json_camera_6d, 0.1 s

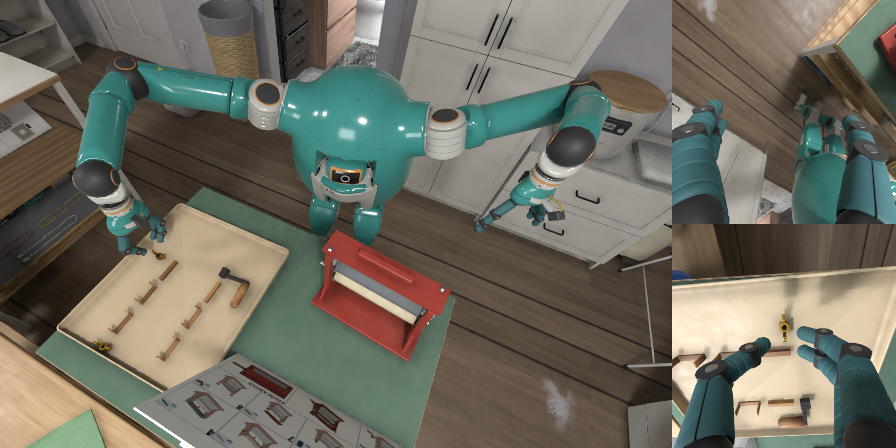R -475 49 809, -5 58 81, 44 -72 54, 29, tips 0 -24 145, 12 22 147, -12 23 146. L 415 -4 769, -5 58 81, -97 15 -17, 126, tips 0 75 145, 12 -74 147, -12 -74 147. Base. Camera 782, 5 -58 -81
{"right": {"position": [-0.475, 0.049, 0.809], "rotation": [-0.897, -0.382, 0.223, 0.440, -0.717, 0.541], "gripper": 0.029, "thumb": [0.000, -0.024, 0.145], "index": [0.012, 0.022, 0.147], "middle": [-0.012, 0.023, 0.146]}, "left": {"position": [0.415, -0.004, 0.769], "rotation": [0.222, 0.798, -0.561, -0.974, 0.151, -0.170], "gripper": 0.126, "thumb": [0.000, 0.075, 0.145], "index": [0.012, -0.074, 0.147], "middle": [-0.012, -0.074, 0.147]}, "base": [0.000, 0.000, 0.000]}

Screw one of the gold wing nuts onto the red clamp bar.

{"right": {"position": [-0.474, 0.052, 0.813], "rotation": [-0.906, -0.369, 0.207, 0.419, -0.720, 0.553], "gripper": 0.029, "thumb": [0.000, -0.024, 0.146], "index": [0.012, 0.022, 0.147], "middle": [-0.012, 0.022, 0.146]}, "left": {"position": [0.415, -0.004, 0.769], "rotation": [0.222, 0.798, -0.561, -0.974, 0.151, -0.170], "gripper": 0.126, "thumb": [0.000, 0.075, 0.145], "index": [0.012, -0.074, 0.147], "middle": [-0.012, -0.074, 0.147]}, "base": [0.000, 0.000, 0.000]}
